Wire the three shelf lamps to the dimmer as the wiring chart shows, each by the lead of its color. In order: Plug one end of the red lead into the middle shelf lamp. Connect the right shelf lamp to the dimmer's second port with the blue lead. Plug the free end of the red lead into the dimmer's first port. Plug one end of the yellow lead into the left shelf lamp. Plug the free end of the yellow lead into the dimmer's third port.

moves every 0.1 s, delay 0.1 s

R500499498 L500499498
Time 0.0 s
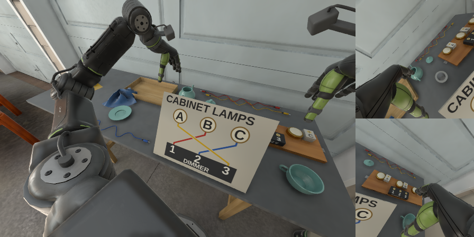C545 R586550312500600500563500578096t515488623i521606624m504606625r487607622l472604602e614527234 L493560377500600500437500422096t515512623i521394624m504394625r487393622l472396602e420554334 E540545

E492499
E472498
E443496
E411494
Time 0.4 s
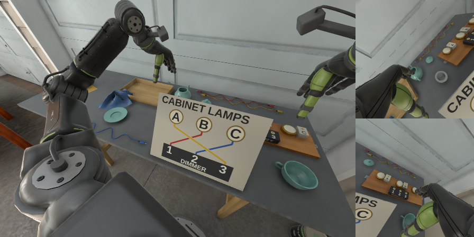C544 R577550320500600500555500583096t515488623i521606624m504606625r487607622l472604602e613527245 L479561375500600500445500417096t515512623i521394624m504394625r487393622l472396602e410555325 E534544

E382492
E360490
L501498499 E348489
E345489
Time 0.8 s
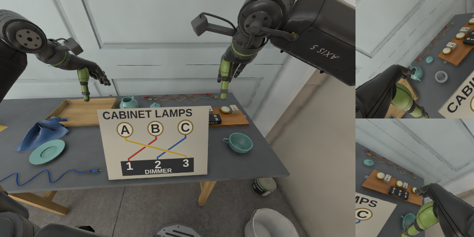C542 R518551345500600500503500600096t515488623i521606624m504606625r487607622l472604602e588528300 L405561340500600500497500400096t515512623i521394624m504394625r487393622l472396602e374555261 E502542

E352490
E369491
E394493
E426495
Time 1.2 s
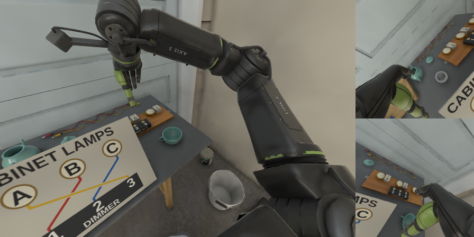C540 R450551334500600500446500584096t515488623i521606624m504606625r487607622l472604602e533529335 L360562267500600500554500416096t515512623i521394624m504394625r487393622l472396602e377556183 E468540

hold
hold
hold
hold
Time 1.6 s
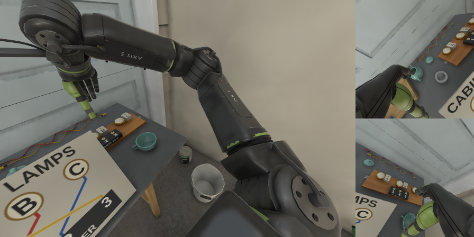C539 R436552325500600500435500576096t515488623i521606624m504606625r487607622l472604602e518529339 L356562246500600500565500424096t515512623i521394624m504394625r487393622l472396602e385556166 E460539

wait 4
Li498500500m500513500r500505501
Li496500500m500539491r500528499l501515506
Li495500500m501555468r501559478l505546502
Lm502544454r502557452l507562477
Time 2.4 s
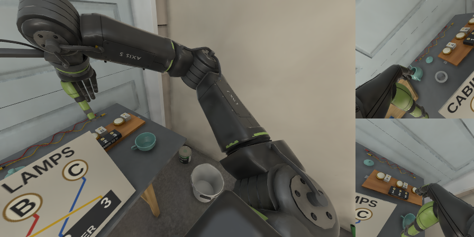C539 R436552325500600500435500576096t515488623i521606624m504606625r487607622l472604602e518529339 L356562246500600500565500424088t515512623i518395624m504424620r487415622l473407607e385556166 E460539

Li498500500m502520462r503531449l505544453
Lm501505481r501506469l502515461
Ll500500480
hold
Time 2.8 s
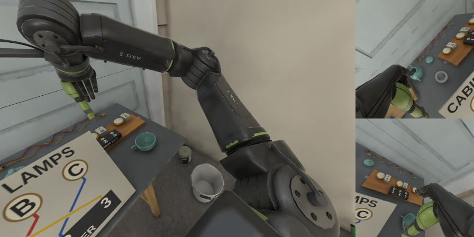C539 R436552325500600500435500576096t515488623i521606624m504606625r487607622l472604602e518529339 L356562246500600500565500424072t515512623i515395624m506456575r490460567l478461564e385556166 E460539

Ll501500498
Ri498500500m500487500r500495501 Ll501500499
Ri496500500m500461491r500472499l501485506
Ri495500500m501445468r501441477l505454502
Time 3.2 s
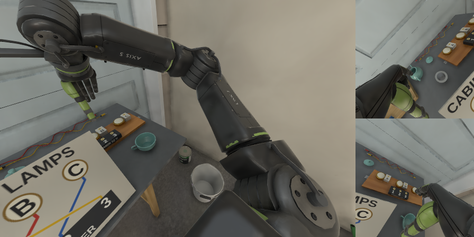C539 R436552325500600500435500576096t515488623i520606624m504597625r487602622l472604603e518529339 L356562246500600500565500424072t515512623i515394624m506457575r490460566l479461560e385556166 E460539

Rm502456454r502443452l507438477
Ri498500500m502480462r504470449l505456453
Rm501495481l502485461
Rl501500480
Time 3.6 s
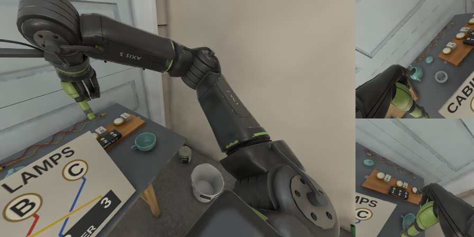C539 R436552325500600500435500576072t515488623i516605624m506544577r490540571l478538571e518529339 L356562246500600500565500424072t515512623i515394624m506457575r490460566l479461560e385556166 E460539

hold
R504500502t500505501i500496501r500500499l501500497 Lt500495501i500504501
R509503506501501499500
R517507512501502498500t500513501i500488501 Lt500487501i500512501
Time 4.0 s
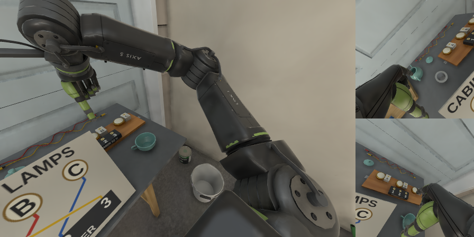C539 R437552326500600500435500576067t515491624i515603625m506543575r490540566l479539560e519529339 L356562246501600500565500424067t515509624i515397625m506457575r490460566l479461560e385556166 E460539

R526512520502503496500t500514501i500486501 Lt500486501i500514501
R534516526502505495500t500509501i500491501m500500499r500500499 L501498500t500491501i500509501m500500499r500500499l500500499
R538518528502505494500t500501500i500499500r500499500 L501497500t500499500i500501500
R539518528503505494500t500509499i500490499r500500501 Lt500491499i500510499
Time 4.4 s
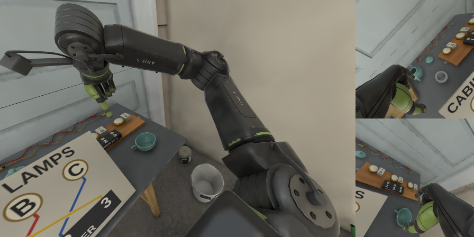C539 R448558335507600503440502580048t515504625i515590626m506544574r490540566l479539560e530533343 L356562246501600500565500424048t515496625i515410626m506456574r490460566l479461560e385556166 E460539

R539518529503505494500t500509499i500491499 Lt500491499i500509499r500500501
R539518529503505494500t500509500i500489500m500500501 L500498499t500491500i500511500m500500501
R540519529503505494500t500511500i500488500 Lt500489500i500512500
R541521529503506494500t500510500i500488500r500500499 L500498500t500490500i500512500
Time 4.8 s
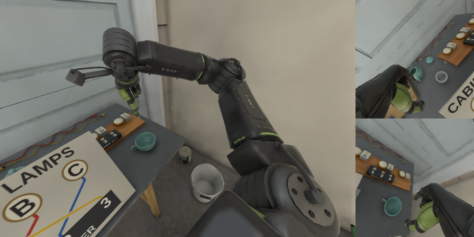C539 R465566348516599506446503584032t515513625i515578625m506543574r490540567l479539560e544538345 L355562246501600500565500424032t515487625i515422625m506457574r490460566l478461559e385556166 E460539

R542521529503506494500t500509500i500495500 Lt500491500i500505500
R542520530503505494500t500501500i500497500 L501497500t500498500i500504500
R541519530503505494500t501512498i502486497m500500498r500500498l500500499 L501497500t500497500
R539519529503505493500t500502500i500498500m500500499r500500501l500500501 L501497500t500497499i500503499
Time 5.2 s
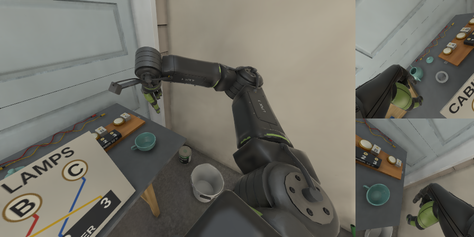C539 R483575361525596509453504588019t515522624i516569625m506543574r490540566l479539559e559544344 L355561246501600500565500424019t515478625i516431625m506457575r490460566l478461559e385556167 E460539

R538518529503505494500t500510498i500492498r499500500l500500499 L500497500t501485496i502514496m500500498r500500498l501500499
R537517528503505494500t499498500i498505501m500500501r500500501l500500501 Lt500497500i500503500m500500499r500500499l501500500
R535517527503505494500t499498501i499504501 L500498500t501489498i501510498m500500498r500500498l500500499
R530515524503505495500 L500498500t499505502i498493502m500500501r500500501l500500501
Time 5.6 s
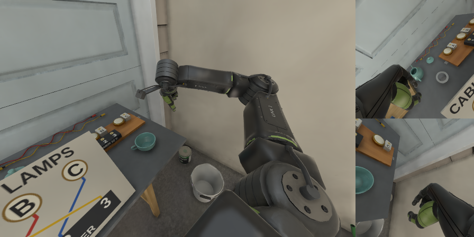C539 R499584374535593511460504592010t515529623i515564625m506543574r490540566l479539560e569549342 L354561246500600500565500424007t516469623i516439624m506457573r490460565l479461559e384556167 E460539

R523511517503503497500 L500498500
R515506510502502498500 L500498500
hold
Li500499500
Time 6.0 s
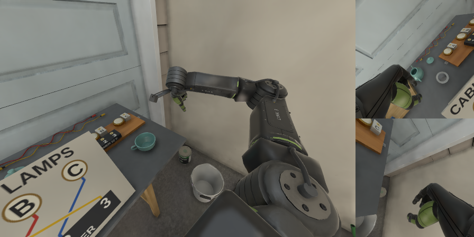C539 R507588381539591511465503594014t515526625i515567625m506543574r490540566l478539560e573551340 L354560246500600500565500424013t515473624i515434625m506457574r490460566l479461560e384556168 E460539

Lt500501500
hold
hold
hold
R501498499 L502498498
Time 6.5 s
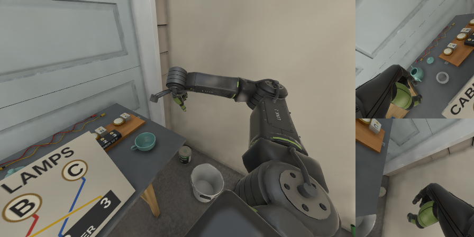C539 R507588381539591512465503594014t515526625i515567625m506543574r490540566l478539560e573551340 L354560246500600500565500424014t515474624i515433625m506457574r490460566l479461560e384556168 E460539

hold
R502498499
hold
hold
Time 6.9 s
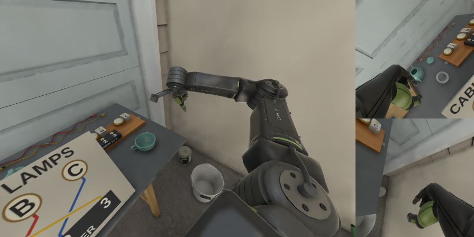C539 R508588381539591512465503594014t515526625i515567625m506543574r490540566l478539560e573550340 L354560246500600500565500424014t515474624i515433625m506457574r490460566l479461560e384556167 E460539

hold
B500499503
B501497510
B502495520
B502493529
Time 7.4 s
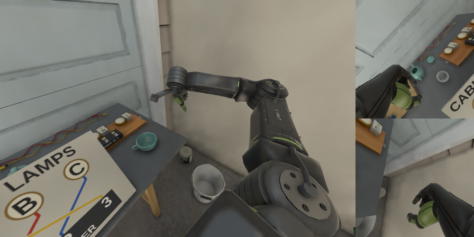C539 R508587381539591512465503594014t515526625i515567625m506543574r490540566l478539560e573550341 L354560246500600500565500424014t515474624i515433625m506457574r490460566l479461560e384556168 E460539

B503490537
B503488544
B504487552
B505485559
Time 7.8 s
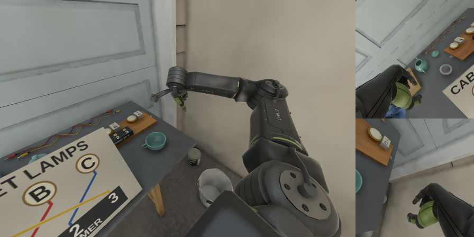C539 R508588381539591512465503594014t515526625i515567625m506543574r490540566l478539560e573550340 L354560246500600500565500424014t515474624i515433625m506457574r490460566l479461560e384556168 E460539

B506483565
B506482570
B507481574
B507480577
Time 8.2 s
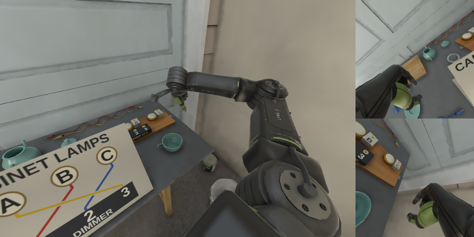C539 R508588381539591512465503594014t515526625i515567625m506543574r490540566l478539560e573550340 L354560246500600500565500424014t515474624i515433625m506457574r490460566l479461560e384556168 E460539

B507479580
B507479582
B507479583
B507479582
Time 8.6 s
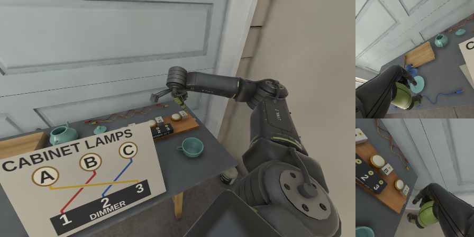C539 R508588381539591512465503594014t515526625i515567625m506543574r490540566l478539560e573550340 L354560246500600500565500424014t515474624i515433625m506457574r490460566l479461560e384556167 E460539

B507480580
B507480577
B507481575
B506482570
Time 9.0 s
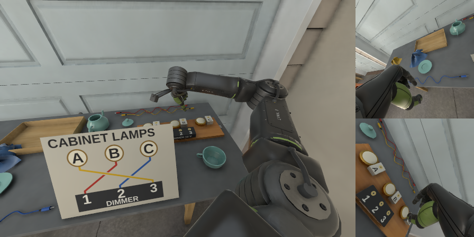C539 R508588381539591512465503594014t515526625i515567625m506543574r490540566l478539560e573550340 L354560246500600500565500424014t515474624i515433625m506457574r490460566l479461560e384556167 E460539

B506483565
B505485559
B504487553
R500499499 B504488545
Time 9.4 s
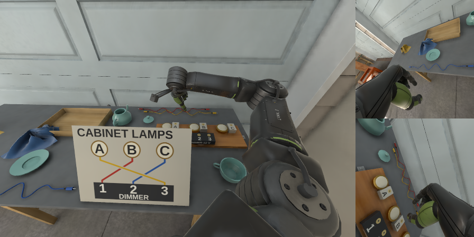C539 R508588381539591512465503594014t515526625i515567625m506543574r490540566l478539560e573550340 L354560246500600500565500424014t515474624i515433625m506457574r490460566l479461560e384556167 E460539

B503490537
B502493529
B502495521
B501497512
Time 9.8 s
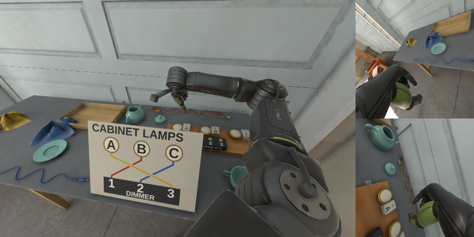C539 R508588381539591512465503594014t515526625i515567625m506543574r490540566l478539560e573550340 L354560246500600500565500424014t515474624i515433625m506457574r490460566l479461560e384556167 E460539

hold
hold
R507502503501501499500t501501500i500499500
R514506509501502498500t501503500
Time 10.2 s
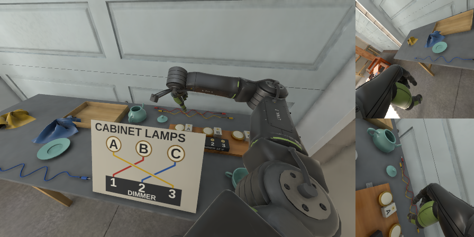C539 R509588381540591512465503594014t515526625i515567625m506543574r490540566l478539560e574551340 L354560246500600500565500424014t515474624i515433625m506457574r490460566l479461560e384556167 E460539

R524512517501503497500t500502500i500499500
R532515523502504496500
R538518526503504495500
R540519527503505494500
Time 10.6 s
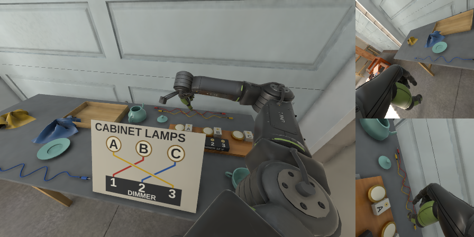C539 R521595391546588512471502596011t515528625i515566625m506543574r490540566l478539560e579553337 L354560246500600500565500424014t515474624i515433625m506457574r490460566l479461560e384556167 E460539

R539519527503505494500
R539519528504505494500
R541519528504505494500
R542519528503505494500
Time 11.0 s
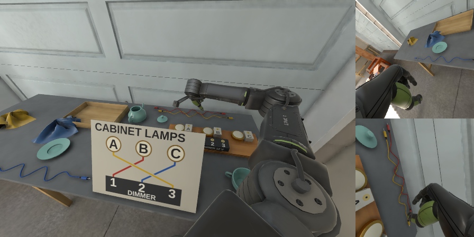C539 R538603403555583512478500598011t515528625i515566625m506543574r490540566l478539560e584556335 L354560246500600500565500424014t515474624i515433625m506457574r490460566l479461560e384556167 E460539

R542519528503505494500
R540518527504504494500
R539517526504504494500
R538517526504505494500
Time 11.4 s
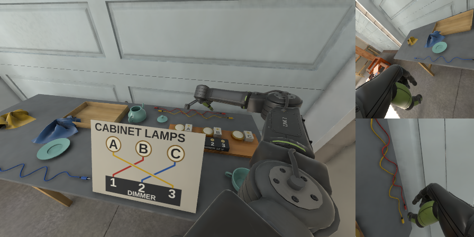C539 R556611416563577511485498599011t515528625i515566625m506543574r490540566l478539560e584558334 L354560246500600500565500424014t515474624i515433625m506457574r490460566l479461560e384556167 E460539

R539518527504505494500
R539518528503505495500e488504508
R538518528503505495500
R536517528504504495500
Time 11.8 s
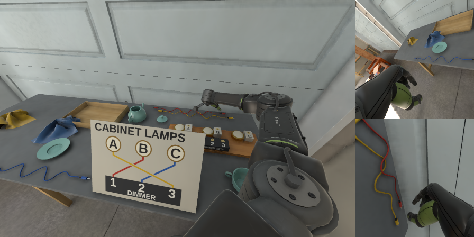C539 R574619428570571508493495600011t515528625i515566625m506543574r490540566l478539560e579560337 L354560246500600500565500424014t515474624i515433625m506457574r490460566l479461560e384556168 E460539

R530519522503503495500
R521519515503502497500
R511516508502501499500
R504511503
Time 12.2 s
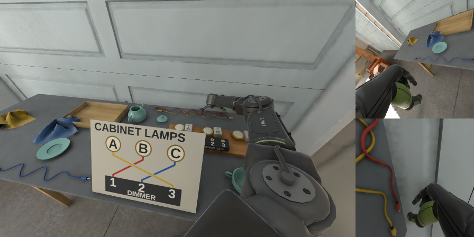C539 R584627435574567508497492600011t515528625i515566625m506543574r490540566l478539560e571566340 L354560246500600500565500424014t515474624i515433625m506457574r490460566l479461560e384556167 E460539

R500505500501500500500
hold
hold
R499499499
hold
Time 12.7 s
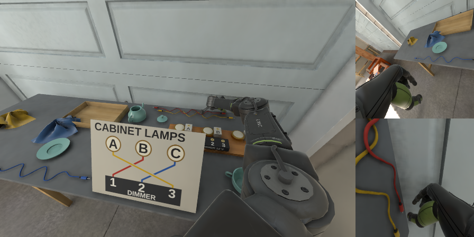C539 R584629436574567508497491600011t515528625i515566625m506543574r490540566l478539560e570567341 L354560246500600500565500424014t515474624i515433625m506457574r490460566l479461560e384556167 E460539

hold
R499499499
R498499499
hold
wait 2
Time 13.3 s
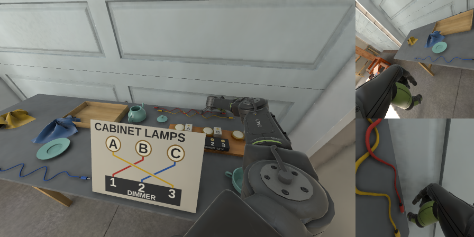C539 R583629436574567508497491600011t515528625i515566625m506543574r490540566l478539560e570567341 L354560246500600500565500424014t515474624i515433625m506457574r490460566l479461560e384556167 E460539

R500504499
R500510498
R500516498
R500518499500501500500
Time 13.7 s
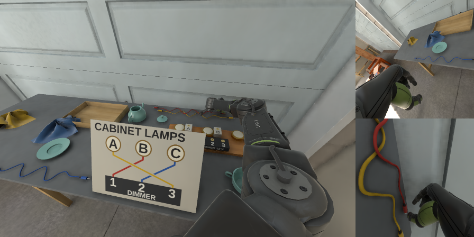C539 R583634436574567508497492600011t515528625i515566625m506543574r490540566l478539560e568569341 L354560246500600500565500424014t515474624i515433625m506457574r490460566l479461560e384556168 E460539

R499514499
R500508499
Rt503499500
Rt505499500
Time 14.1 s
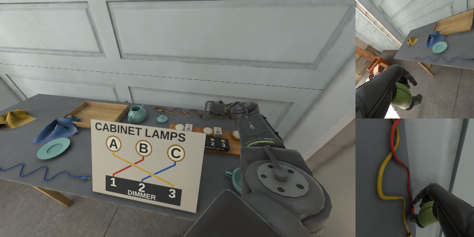C539 R583637436574567507498492600010t511529624i515566625m506543574r490540566l478539560e565572342 L354560246500600500565500424014t515474624i515433625m506457574r490460566l479461560e384556168 E460539

Rt506498500
Rt507498501i500499500
Rt505503501i500495500
hold
Rt504505500i501494500
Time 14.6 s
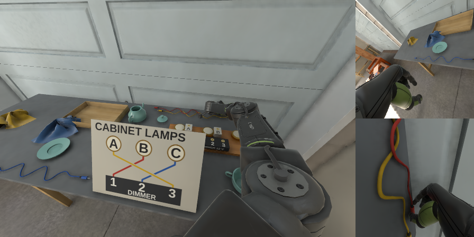C539 R583637436574567507498492600008t511530624i515563626m506543574r490540566l478539560e565572342 L354560246500600500565500424014t515474624i515433625m506457574r490460566l479461560e384556168 E460539

Rt504506500i501494500
Rt504506500i501493500
R502503499t503506500i501492499
Rt503506500i501491499
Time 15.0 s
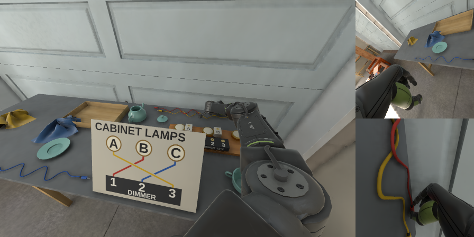C539 R583637436574567508497491600002t512535625i515560627m506543574r490540566l478539560e565572342 L354560246500600500565500424014t515474624i515433625m506457574r490460566l479461560e384556168 E460539

Rt503506500i501490499
Rt503505498i501491497l500500499
Rt504509497i502487496m500500498r500500498l500500498
R503504499t505514495i503485494m500500497r500500497l501500497
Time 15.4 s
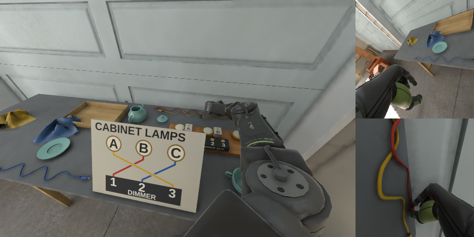C539 R583637436574567508498491600000t512535625i516557627m506543574r490540566l478539559e565572342 L354560246500600500565500424014t515474624i515433625m506457574r490460566l479461560e384556168 E460539

R502505498m500500497r500500497
R502506498m500500497r500500497l501501497
Ri503484494m500500497r500500497
hold
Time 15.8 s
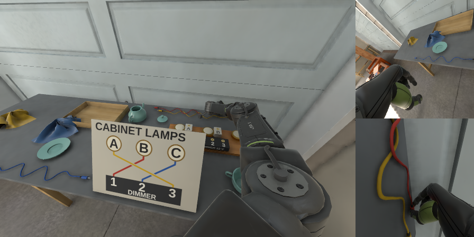C539 R583637436574566508498491600000t513537624i516558627m506544569r490540561l479540555e565572343 L354560246501600500565500424014t515474624i515433625m506457574r490460566l479461560e384556168 E460539

R502503499t504512496m500500497r500500497l500500498
R502498499
R503490498t503512496m500500497r500501497l500500498
R503481497
R502473490500500502500t502509497i501489496m500500497l500501498
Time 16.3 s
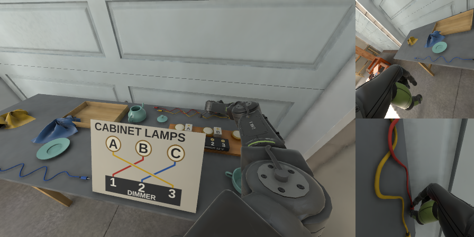C539 R583635435574567508497492600000t513536624i516557626m506544566r490541558l479540553e568569341 L354560246500600500565500424014t515474624i515433625m506457574r490460566l479461560e384556167 E460539

R502470482501501503500t502506499i501493498m500501498r499501499l500501499
R503473472501502505500t502508498i501493498m500501500l500501500
R504477465501502506500t502510497i501492497
R505479462502502507500t502511497i501490497r500501500
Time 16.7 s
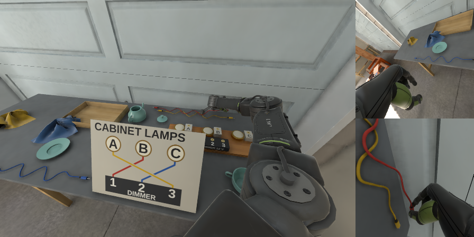C539 R584624427570571507499490600001t513535625i516557626m506545564r490542557l478541552e585561334 L354560246500600500565500424014t515474624i515433625m506457574r490460566l479461560e384556167 E460539

R505480461502502508500t502512496i502489496m500500499r500501499l500500499
R503482462502502510500t502513496i502487496r500501499
R500483464502503513500t502514495i502486495m500500498
R498485466502504515500
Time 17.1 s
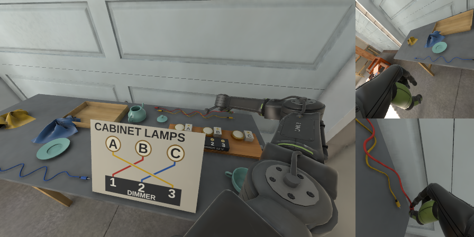C539 R585617411560579509503487599000t513536624i516557626m506545564r490543556l478541551e600557321 L354560246500600500565500424014t515474624i515433625m506457574r490460566l479461560e384556168 E460539

R497486469503504517500t502513496l500501500
R496486470503504518500
R495486470503504518500
R495487470503504517500
